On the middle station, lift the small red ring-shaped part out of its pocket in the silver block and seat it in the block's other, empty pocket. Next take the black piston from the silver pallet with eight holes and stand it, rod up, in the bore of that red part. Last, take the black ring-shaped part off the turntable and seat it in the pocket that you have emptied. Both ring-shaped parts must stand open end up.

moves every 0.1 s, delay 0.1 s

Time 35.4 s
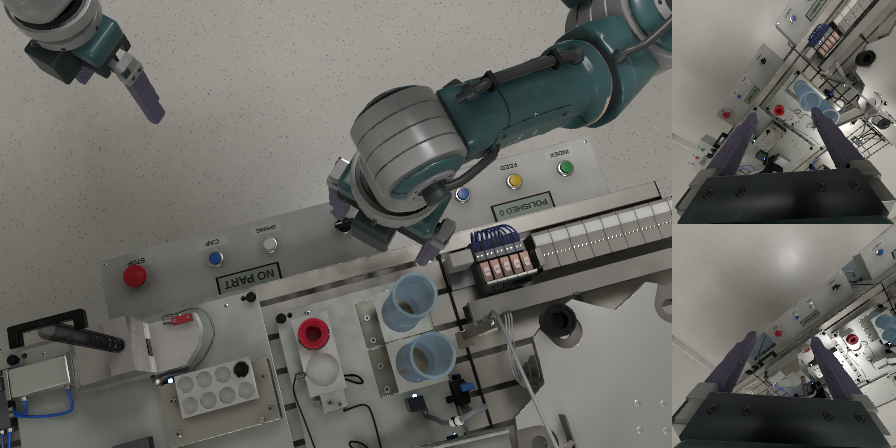C575 R444659325500600500587500451080e402607361 L513656288500600500587500451080e557610318

hold
L498503498498506500500
L495507495495514500476
L491515490490529498500
L486525484486543496500
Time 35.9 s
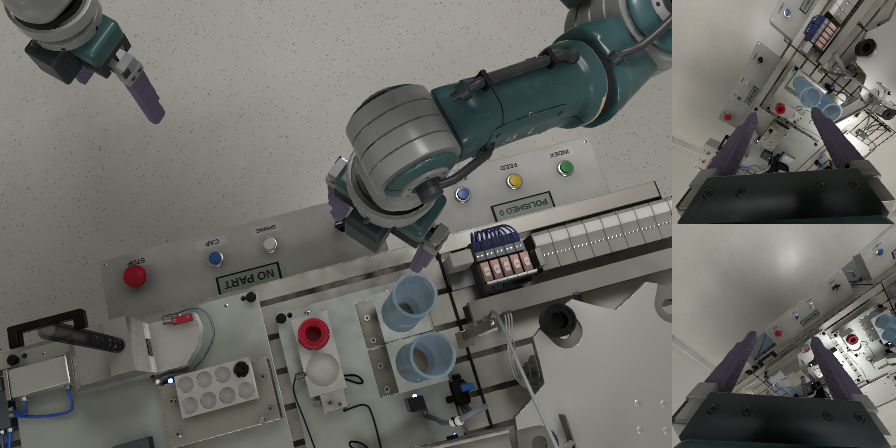C575 R444659325500600500587500451080e402607361 L511658287500600496581498441075e557610318

L482536480483553493500
L480544479481557490500
L481548479480557486500
L483550479479557482500
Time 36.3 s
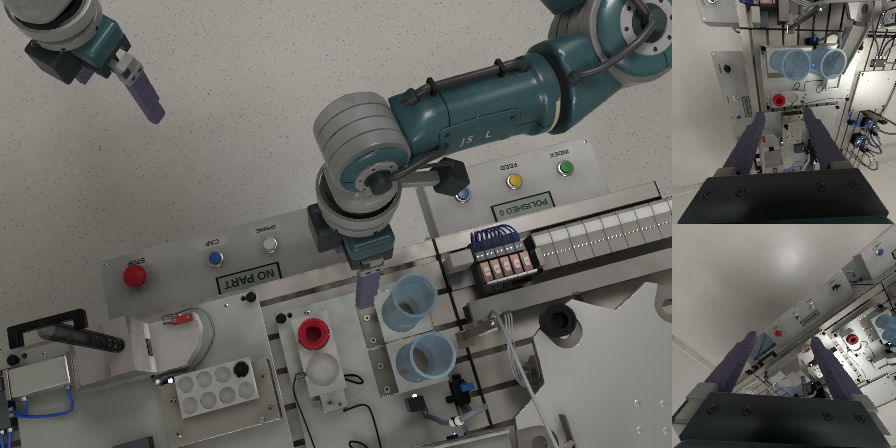C575 R444659325500600500587500451080e402607361 L505672280500597474524475406056e556615319

L485551481479556478500
L487552485480554475500
L487554487482553472500
L488554488486551470500
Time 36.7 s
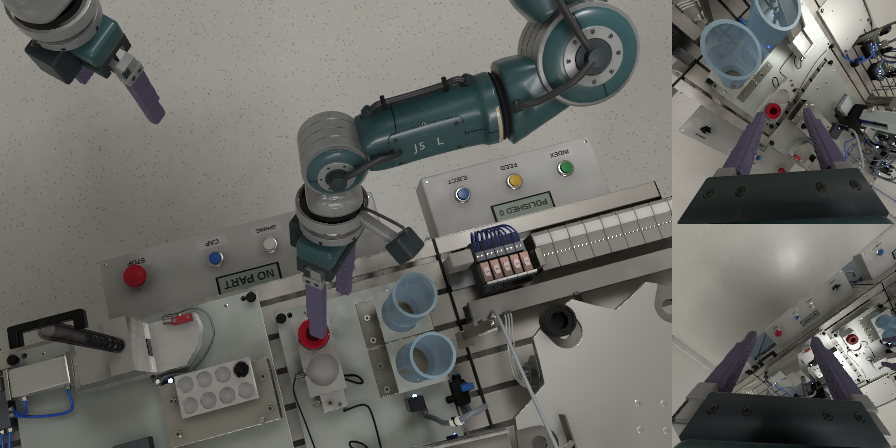C575 R444659325500600500587500451080e402607361 L499692273500587450448457426056e551624320

L490551489491549469500
L493547491495548467500
L496536494497542471500
L497525497498531478500
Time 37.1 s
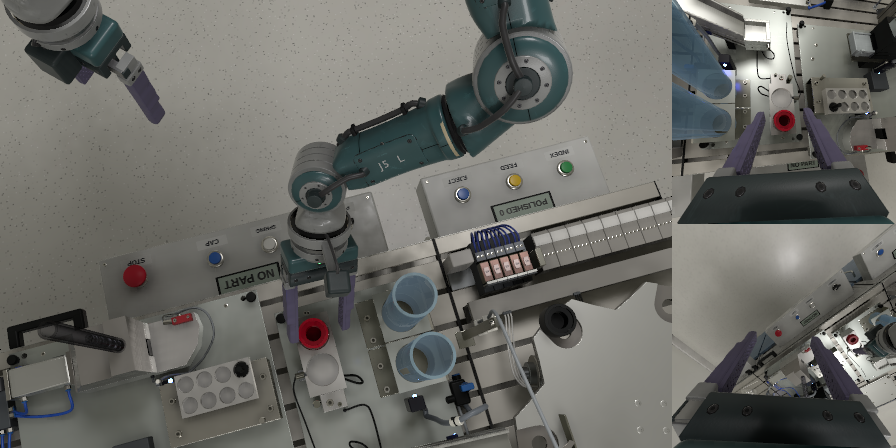C575 R444659325500600500587500451080e402607361 L496711269499581442403484480056e542632320

L499514499499519487500
L499506500500509494500
hold
hold
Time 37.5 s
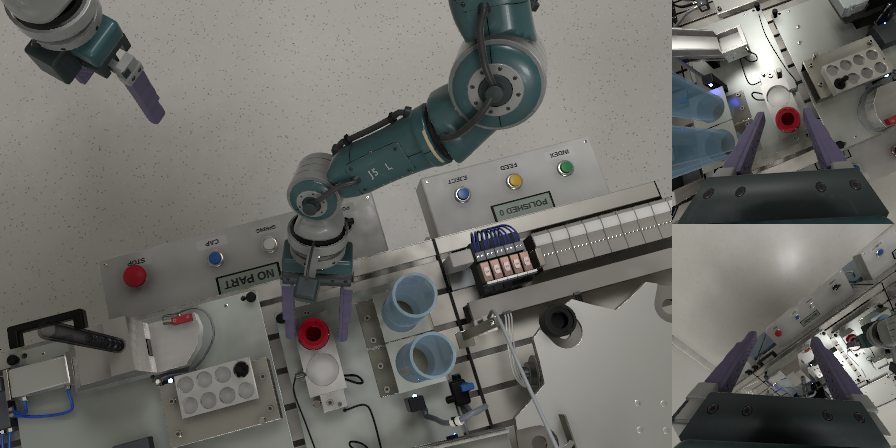C575 R444659325500600500587500451080e402607361 L495716268498581441400500504056e537633320

hold
L498506501503500500500
L496511501506501500500
L496513501
L498510500
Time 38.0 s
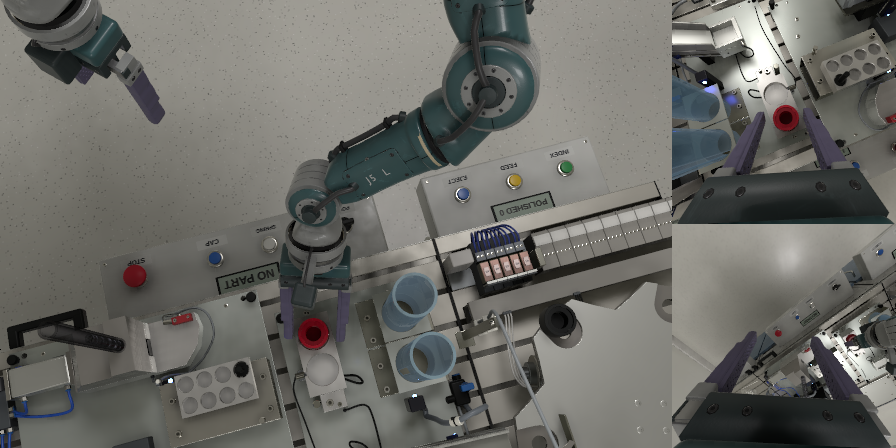C575 R444659325500600500587500451080e402607361 L494718269497583445400500504056e536634319

L499507501
hold
hold
L500500500500500500473
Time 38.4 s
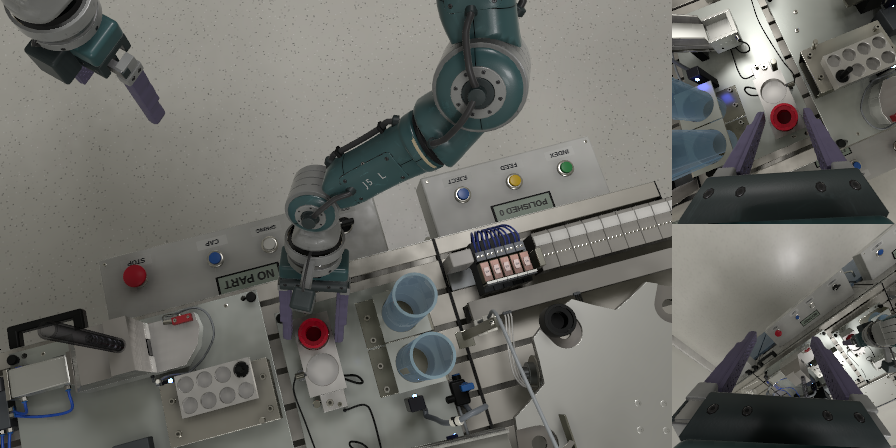C575 R444659325500600500587500451080e402607361 L494721269497584445400500504056e534635320

hold
hold
hold
hold
hold
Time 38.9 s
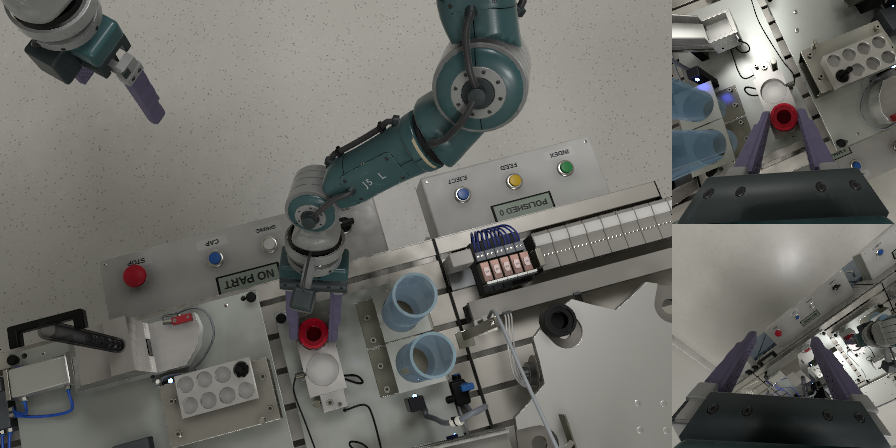C575 R444659325500600500587500451080e402607361 L494721269497584445400500504040e534635320

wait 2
L500494500
L500488499
L501484493502500500500
L503485486505500499500
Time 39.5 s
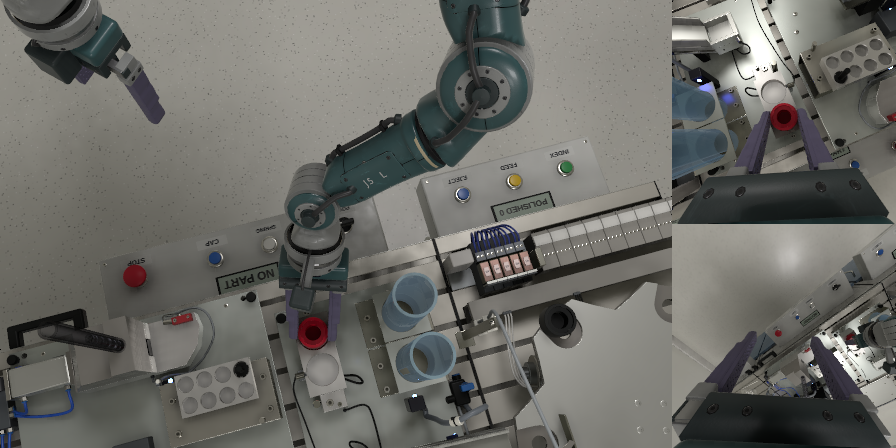C575 R444659325500600500587500451080e402607361 L494719269497584445400500504039e535634319

L506490476508500499500
L508497472508500499500
L506503476506500500500
L504506486
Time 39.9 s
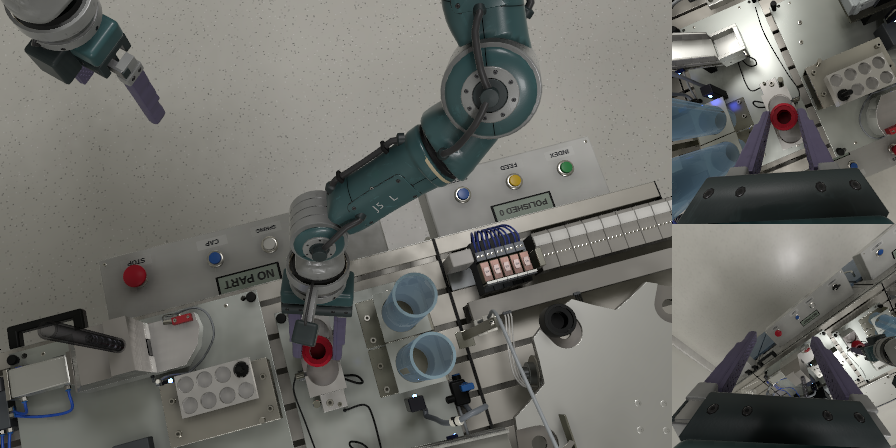C575 R444659325500600500587500451080e402607361 L496715261498588453400500504039e534629315

L502505494
hold
hold
hold
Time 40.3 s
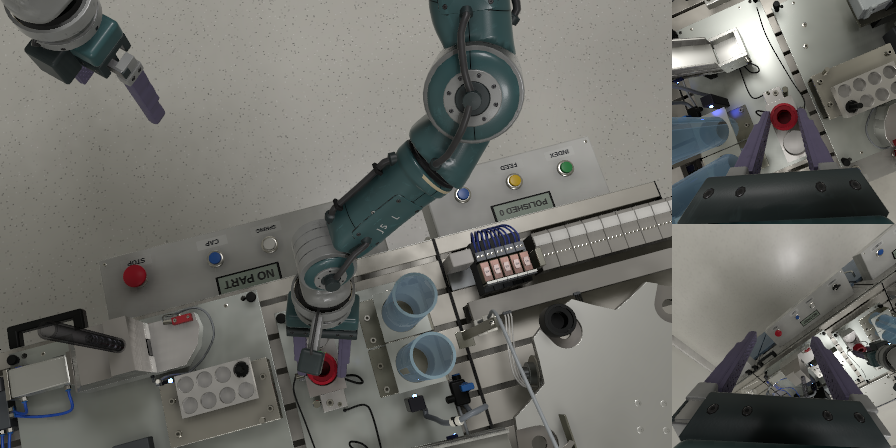C575 R444659325500600500587500451080e402607361 L497717257498589455400500504039e531629314

hold
L500503500
L500506499
L500507499
L500505498
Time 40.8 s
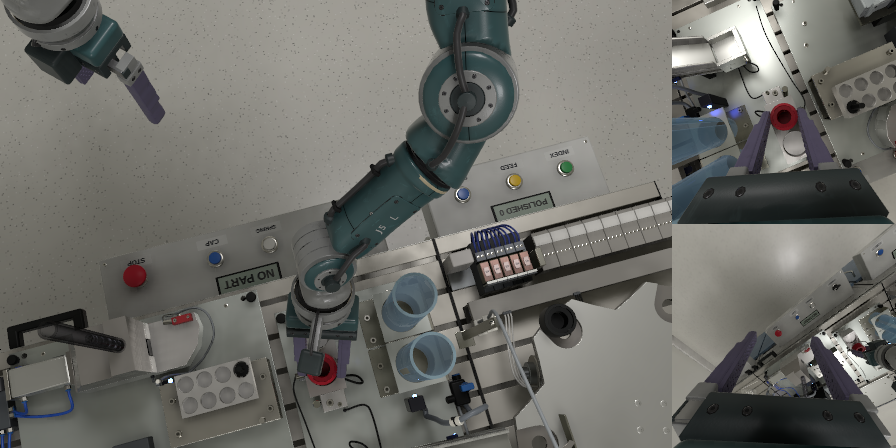C575 R444659325500600500587500451080e402607361 L497718257498589455400500505039e530630315

L500504498
L500503498499500500500
L501503500496500500500
L501503501494500500500
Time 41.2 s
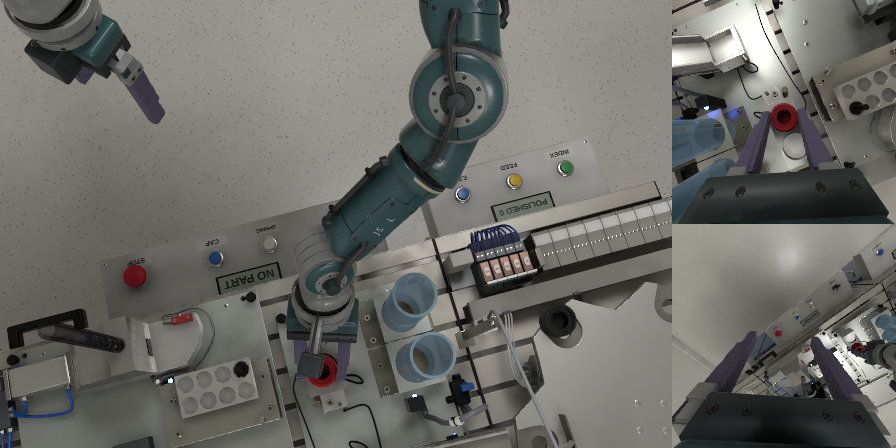C575 R444659325500600500587500451080e402607361 L497720257498589454400500504039e528631315

L500504501493499501500
L499503501493500501500
L499503501495500501500
hold
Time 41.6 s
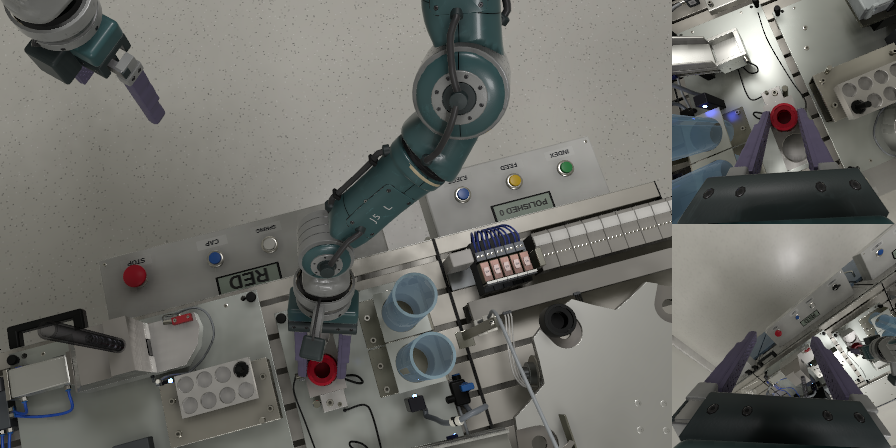C575 R444659325500600500587500451080e402607361 L497721257498584446400500504039e529633317

hold
hold
L500501500500500500514
L500501500500500500511
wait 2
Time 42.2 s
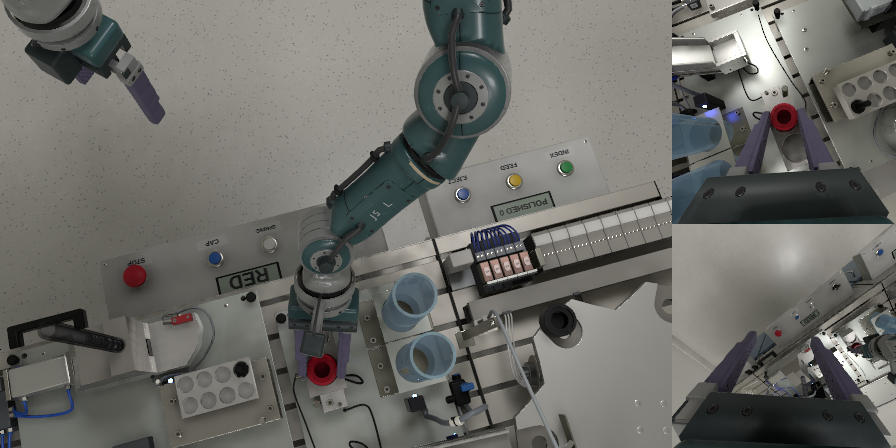C575 R444659325500600500587500451080e402607361 L497721257497584445400500504039e530634318

hold
hold
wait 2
L501492501
L500482501
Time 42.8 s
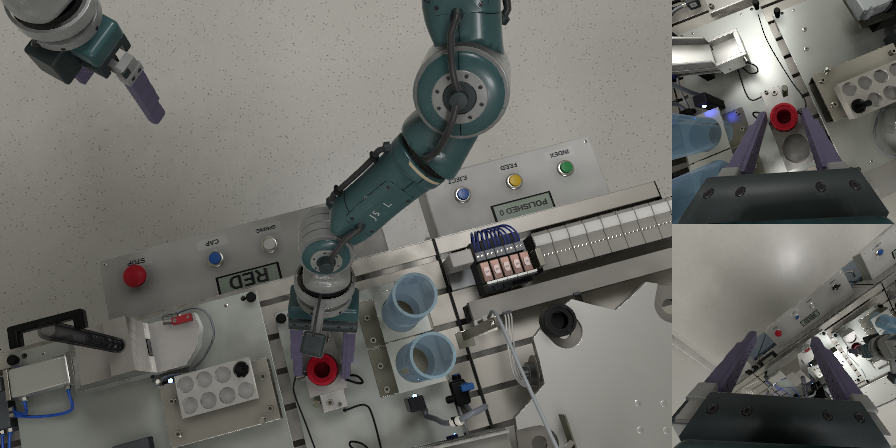C575 R444659325500600500587500451080e402607361 L497721257497584445400500504050e529634318

L491469500498503500500
L479464500497507500480
L462473501495511501500
L451487501494513501500
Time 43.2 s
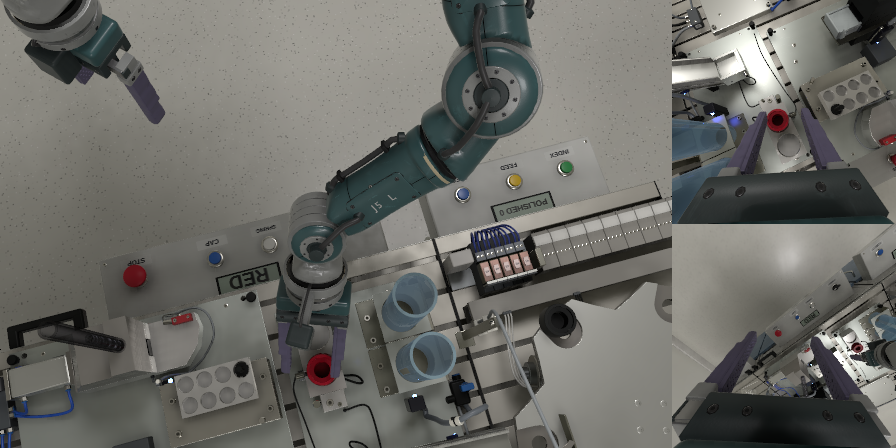C575 R444659325500600500587500451080e402607361 L492710257494582443400500510050e535630316

L448497501493512501500
L456500500494510501500
L469500501496506501500
L480500501498504501500
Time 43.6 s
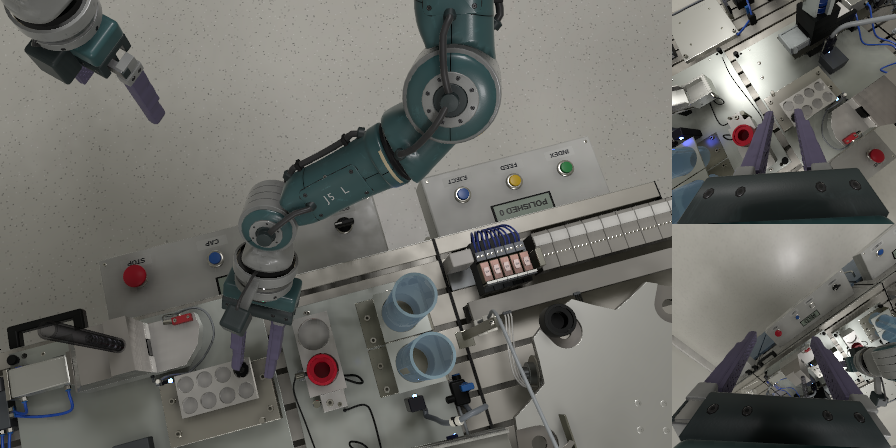C575 R444659325500600500587500451080e402607361 L474708257485577439403500524030e527632315

L490499501
L496500500
L499500500
hold
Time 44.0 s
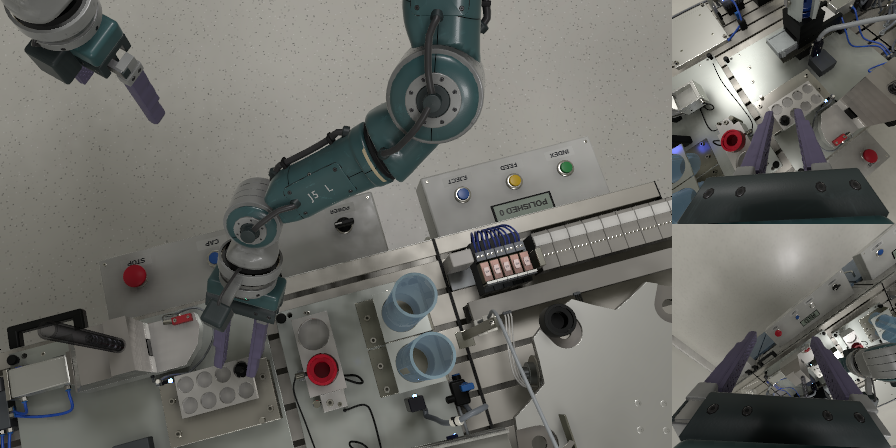C575 R444659325500600500587500451080e402607361 L470708258483577438404500526030e523632315

hold
L500504498
L500509496
L500513496
L500514498
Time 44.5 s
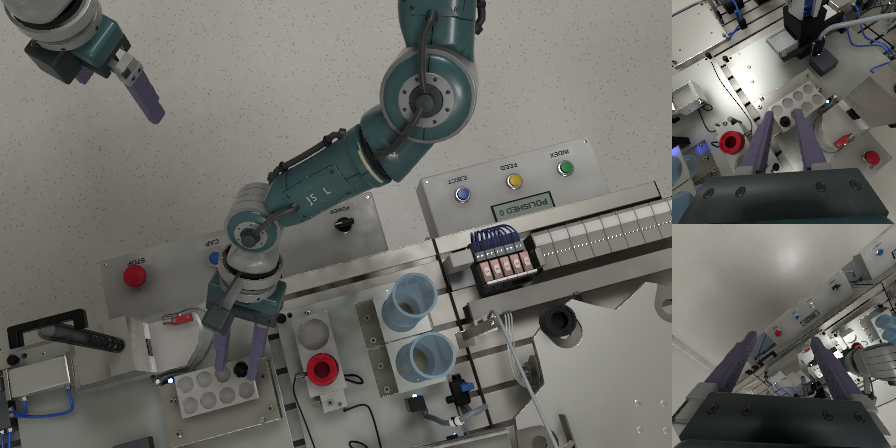C575 R444659325500600500587500451080e402607361 L470710257483577438403500526030e522633316

L500512499
L500509500
L500505500
hold
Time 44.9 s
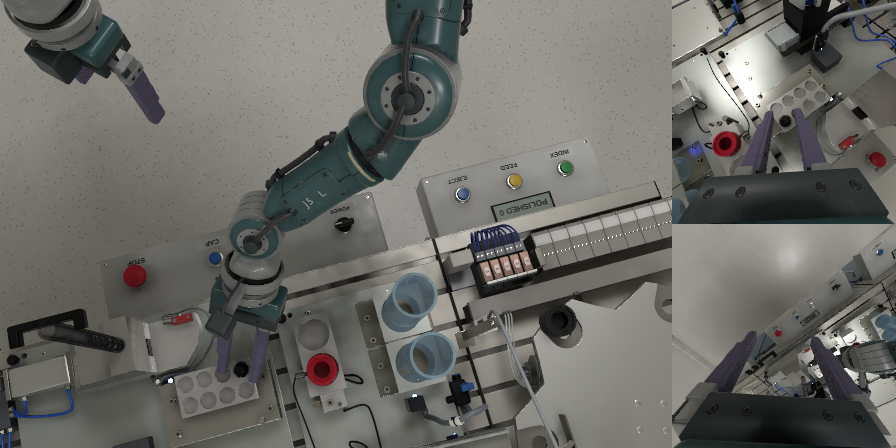C575 R444659325500600500587500451080e402607361 L470714256483577438403499526030e518635317

hold
L500500500500500499470
hold
L500500500500500500500
hold
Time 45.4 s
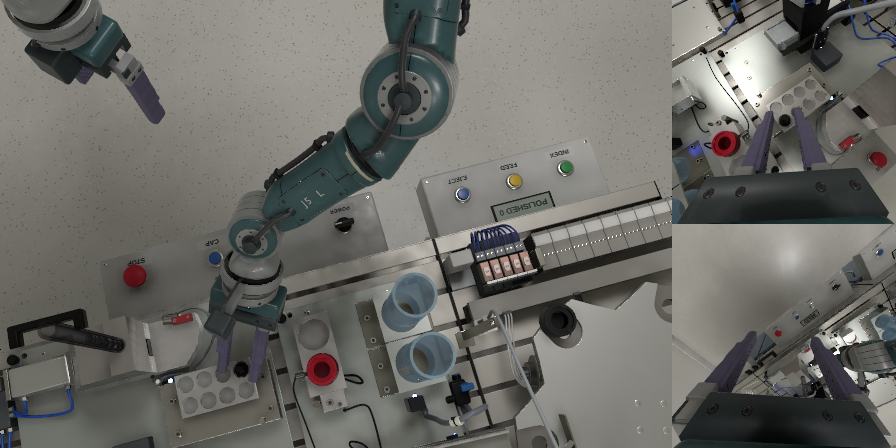C575 R444659325500600500587500451080e402607361 L470714256483577438404500526030e518635318

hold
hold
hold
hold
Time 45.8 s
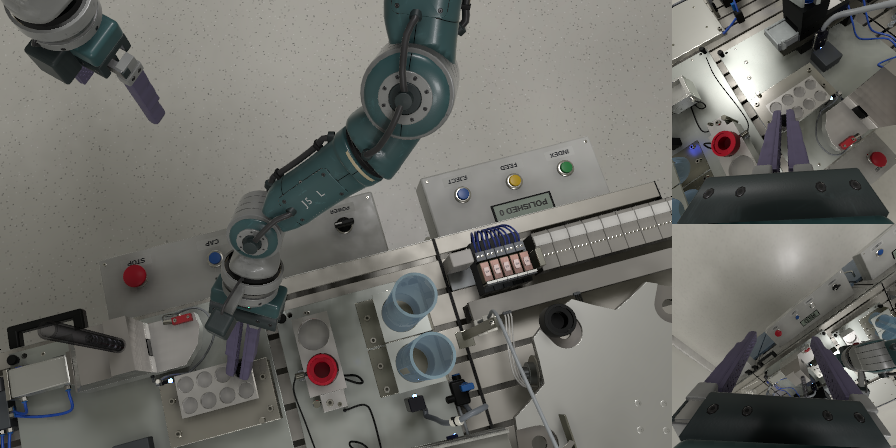C575 R444659325500600500587500451080e402607361 L470714256483577438404500526007e518635318

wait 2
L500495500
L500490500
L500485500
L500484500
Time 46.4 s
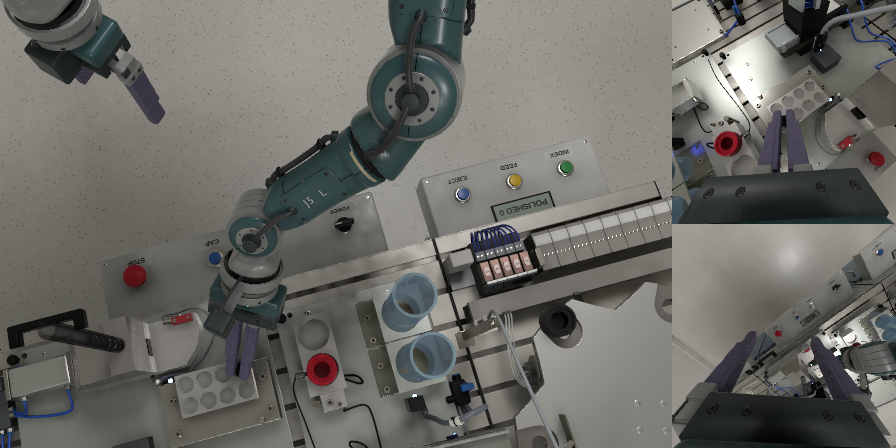C575 R444659325500600500587500451080e402607361 L470712256483577438404500526006e519634317

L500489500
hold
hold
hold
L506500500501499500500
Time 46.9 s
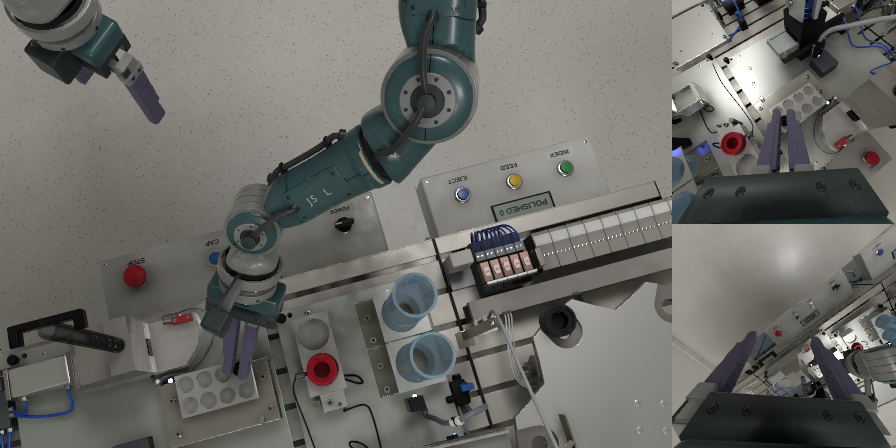C575 R444659325500600500587500451080e402607361 L471708256483577438403500526008e522632315

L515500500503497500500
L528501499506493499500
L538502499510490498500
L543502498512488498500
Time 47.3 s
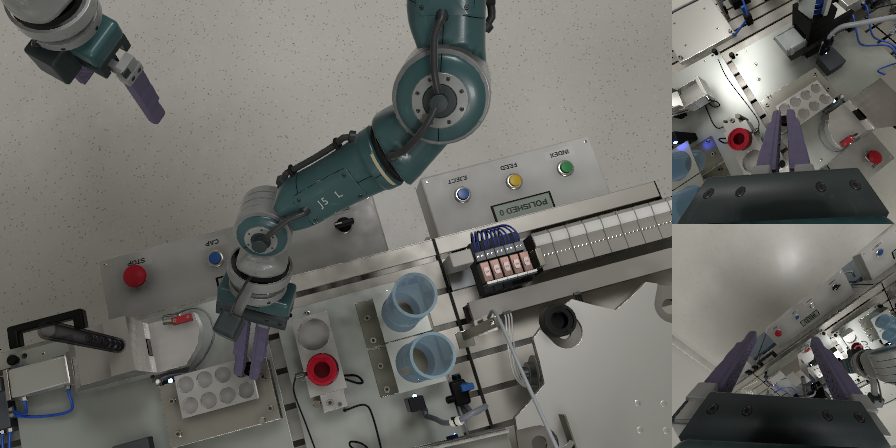C575 R444659325500600500587500451080e402607361 L476709256486579440403499522008e525631315

L544502499512488498500
L539504500509490498500
L533507500506493498500
L521509500503496499500
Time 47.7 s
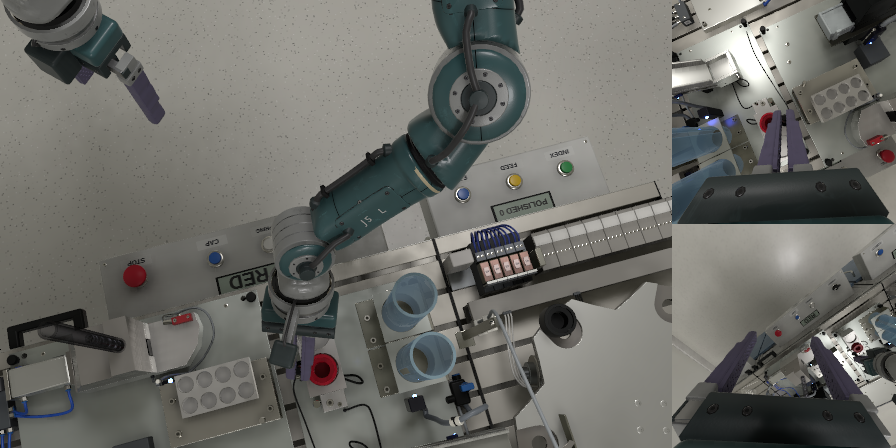C575 R444659325500600500587500451080e402607361 L492709256496587451400499507006e532628313

L510510500
L502507501
hold
hold
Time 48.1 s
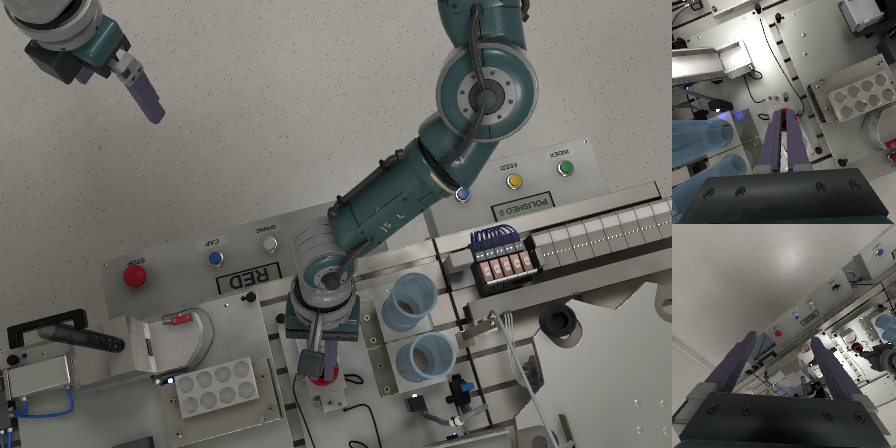C575 R444659325500600500587500451080e402607361 L497713256498588453400500504006e533628314

hold
hold
L499502499
L499504499
L499504499
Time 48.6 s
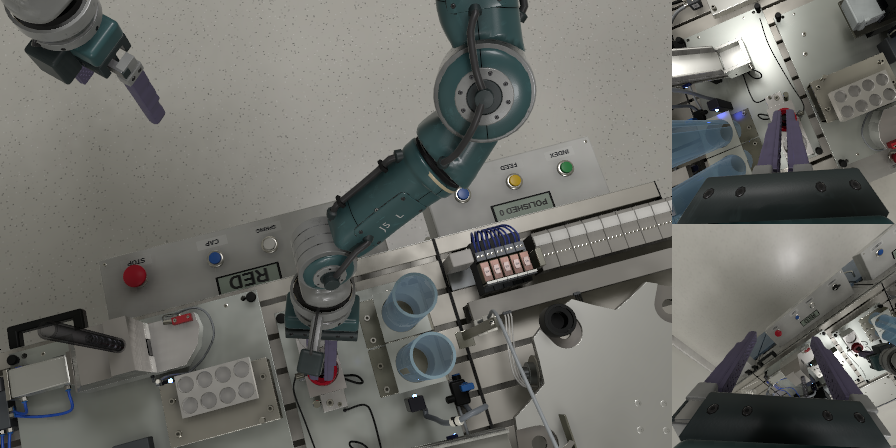C575 R444659325500600500587500451080e402607361 L497713256498588453400500504006e533628314

L500503498
L500503498
hold
L500502500497500500500
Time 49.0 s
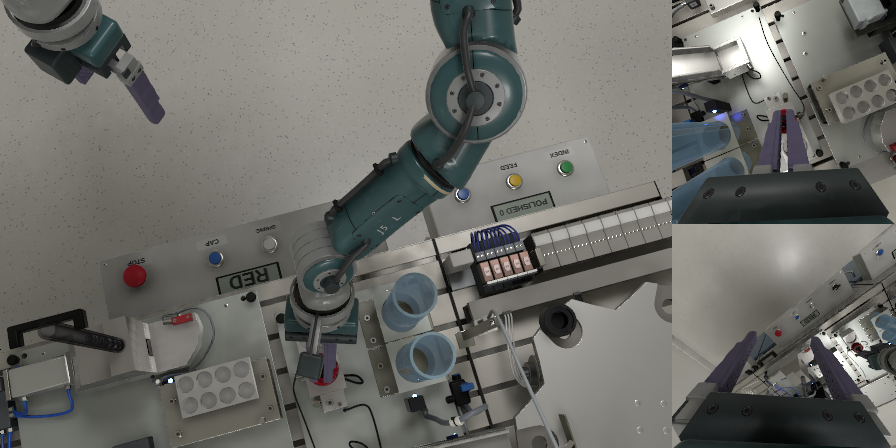C575 R444659325500600500587500451080e402607361 L497715255498588453400500504006e531629314

L500502501493500500500
L500503502491500500500e504505504
L500503503491500501500e503505505
L500502502494500501500e502503504
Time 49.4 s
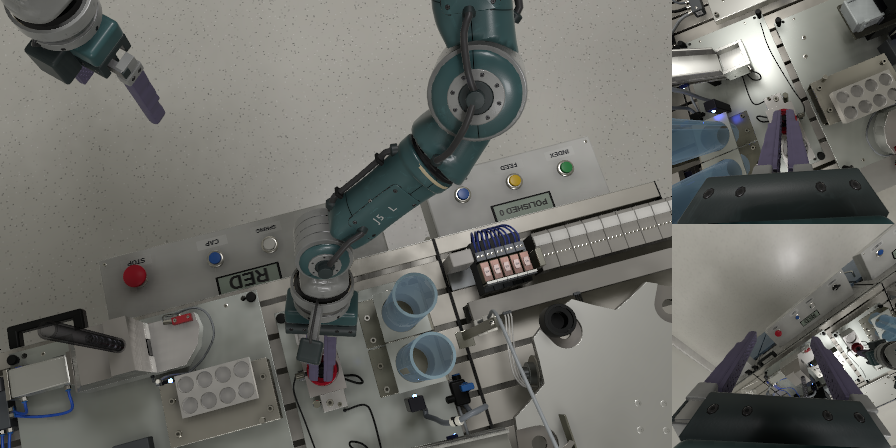C575 R444659325500600500587500451080e402607361 L497716256498584446400500504006e532631315

L500501501e501502502
L499500499499500500500
hold
hold
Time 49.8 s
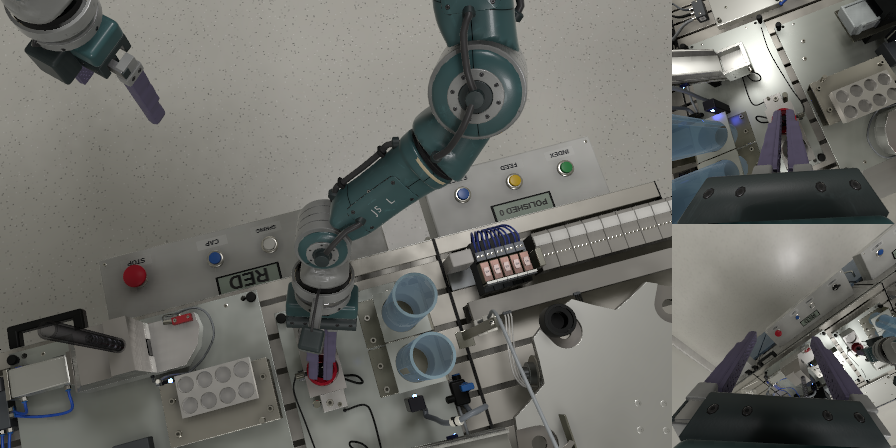C575 R444659325500600500587500451080e402607361 L497716256498582442400500504006e532631316

L500500500
L501501501498500500500
L501502501495500500500
L501503502493500500500
L500504501494500500500
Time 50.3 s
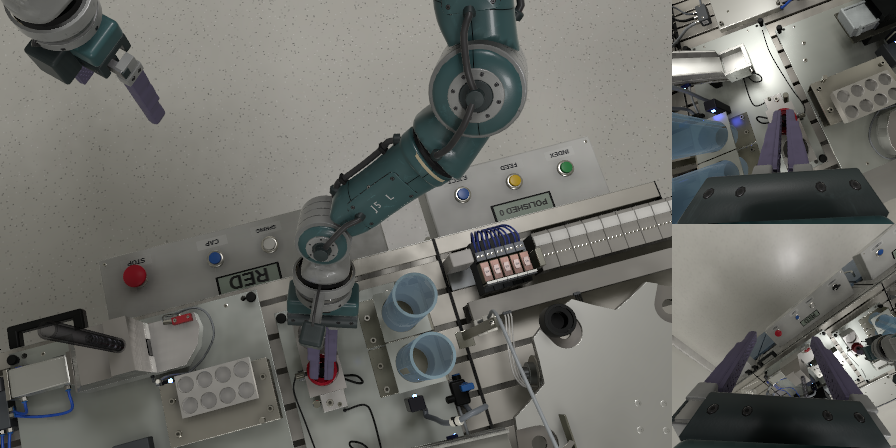C575 R444659325500600500587500451080e402607361 L497716256498579439400500504006e533632317

L500504501
hold
L500501500499500500514
L500500500500500500504
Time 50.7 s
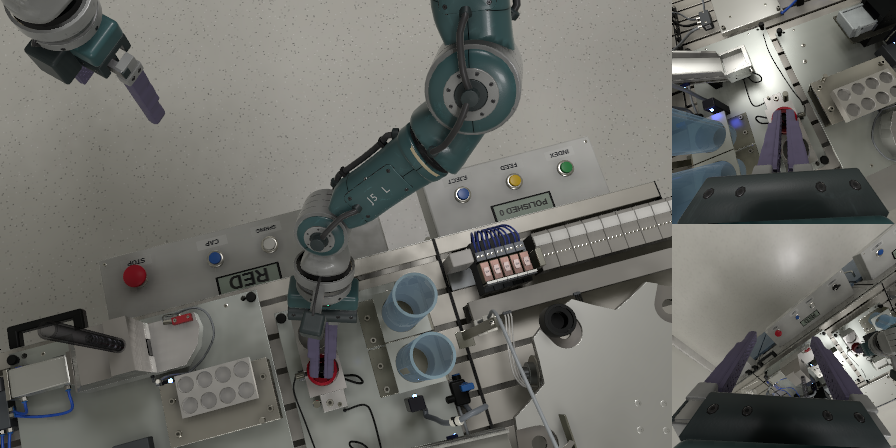C575 R444659325500600500587500451080e402607361 L497718257498577436400500504006e532634319

hold
hold
hold
hold
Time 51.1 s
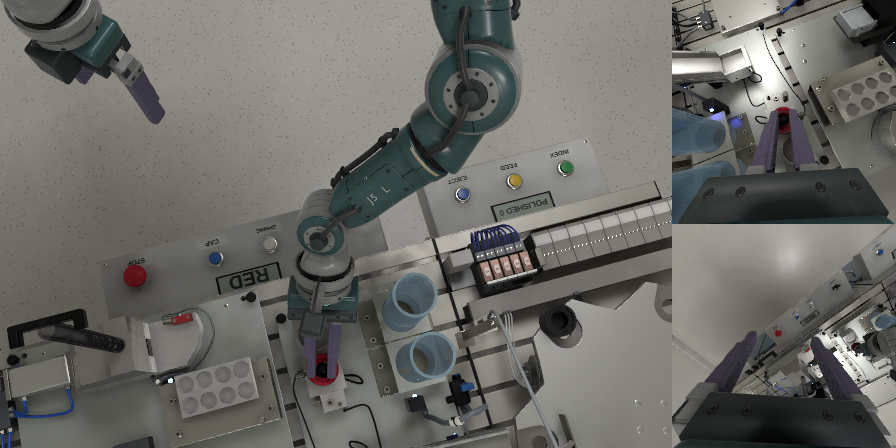C575 R444659325500600500587500451080e402607361 L497718257498577436400500504011e532634319

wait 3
L500492500
L500481500500500500540
L501464499500500500540
L502452499500500500540
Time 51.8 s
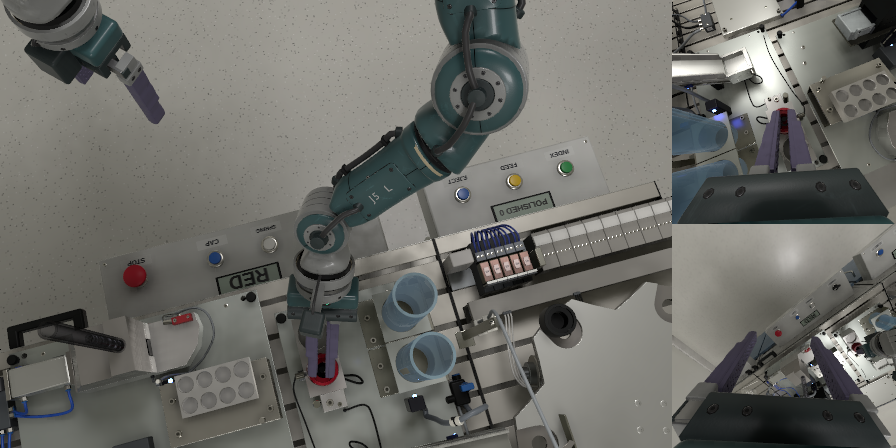C575 R444659325500600500587500451080e402607361 L497715257498577436400500504010e534633318

L504443500500500500540
L506440501500499500540
L512439502501497501500
L520442504502494501500
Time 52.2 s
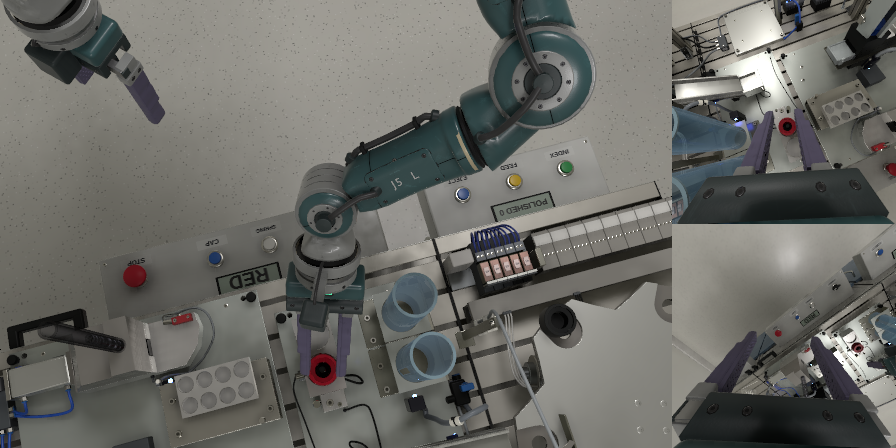C575 R444659325500600500587500451080e402607361 L498695257498577436400500504034e545623315

L534453507504491501500
L545465509504489501500
L556480511504487500500
L561493513504487500500
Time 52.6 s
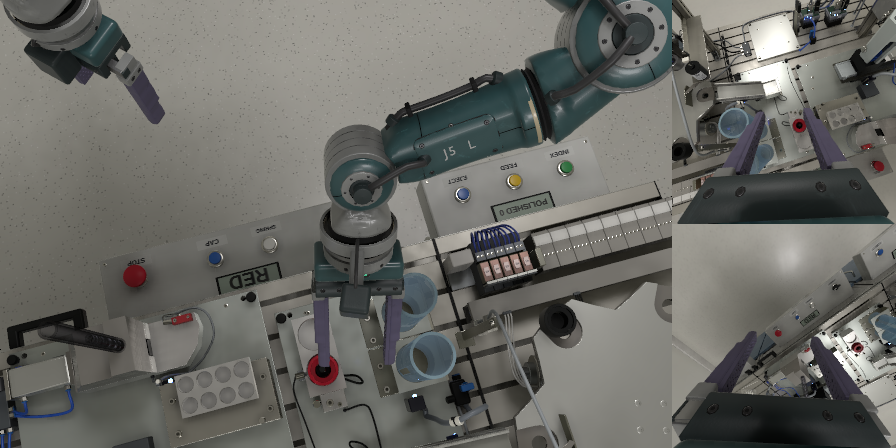C575 R444659325500600500587500451080e402607361 L510676259503579439400498493056e556611317

L563500514504487501500
L564501514504487501500
L564500514504487500500
L565501515504487500500
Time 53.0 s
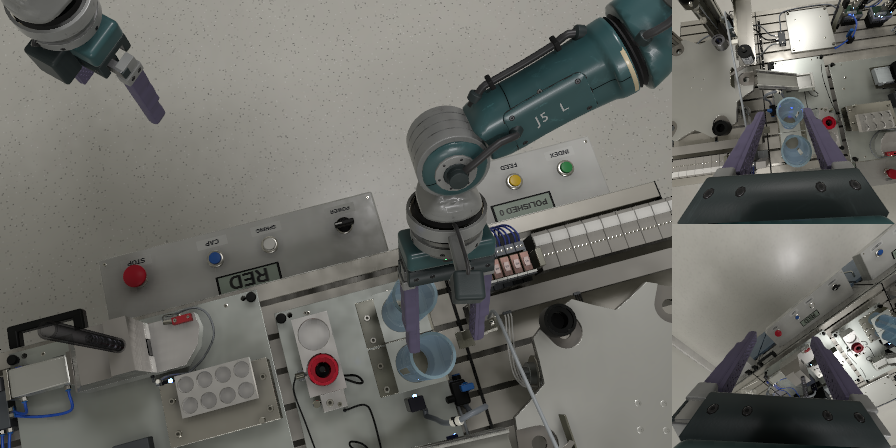C575 R444659325500600500587500451080e402607361 L533674265512582444403498477056e567600326

L565504515503488500500
L564510514502488500500
L556522512502490499500
L545535509502492499500
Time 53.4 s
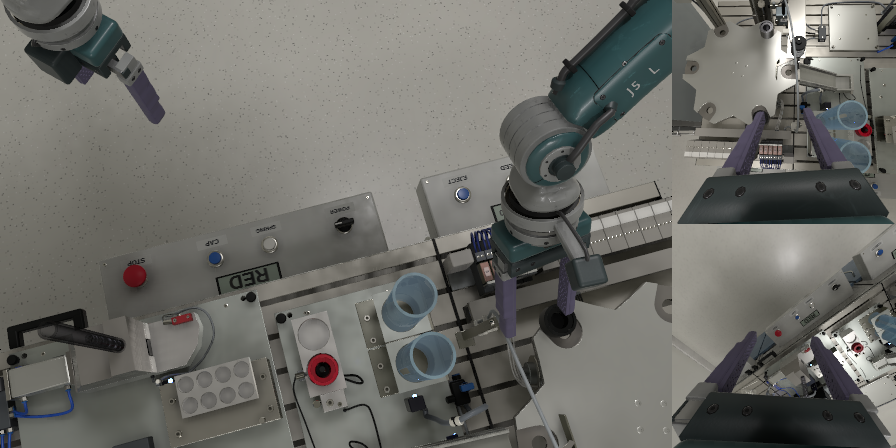C575 R444659325500600500587500451080e402607361 L558675270520584450408499461056e573590334

L527543505
L513544502
L504534500
L501523500
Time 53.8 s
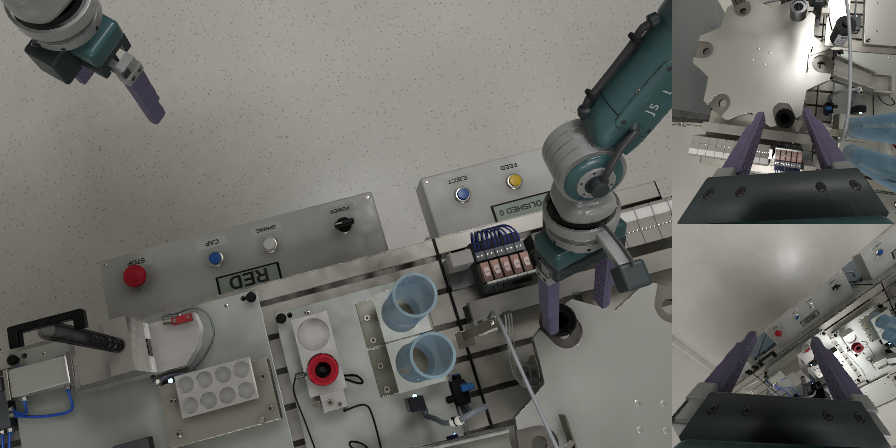C575 R444659325500600500587500451080e402607361 L570690273524585453411500455056e571595331

L500511500
hold
hold
L500500500
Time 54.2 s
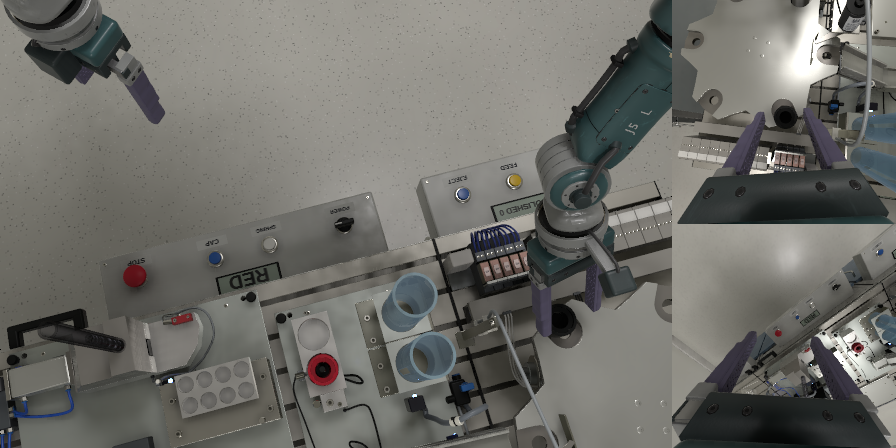C575 R444659325500600500587500451080e402607361 L571696273524585453411500455056e570599329

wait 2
L499504500
L499508499
L499512498
L500513498
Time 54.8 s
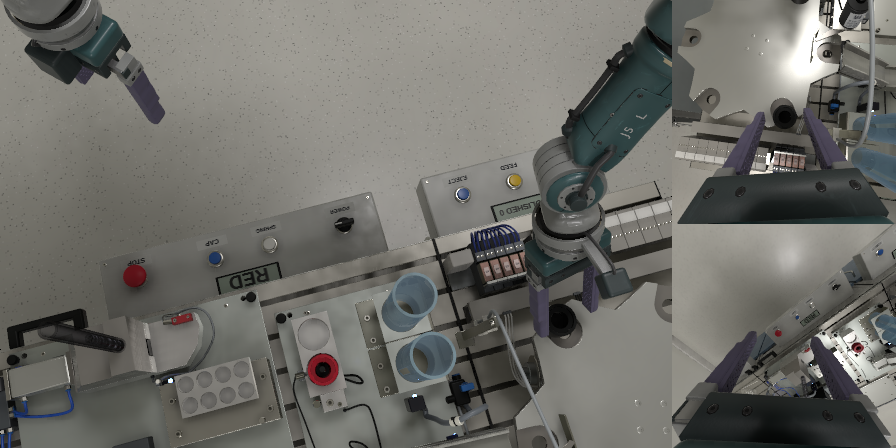C575 R444659325500600500587500451080e402607361 L570698272524585453411500455056e569601329

L500511499
L500508500
L500504500
L500502500
